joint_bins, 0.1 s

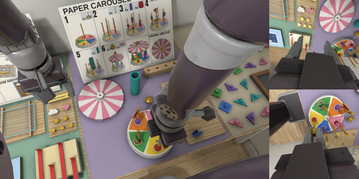R joints -39 17 63 93 4 6 -55, 276 -11 955, 0 1 -100, 100 -1 0, 15. L joints 6 42 17 96 0 25 -7, 464 235 1011, 0 0 -100, 0 -100 0, 66. Torso joints 874. Base. Camera 149 109 1469, 49 -16 -86, -31 -95 0

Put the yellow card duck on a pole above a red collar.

128 130 129 127 129 127 127 28 128 128 128 128 128 128 128 180 128 128 128 128
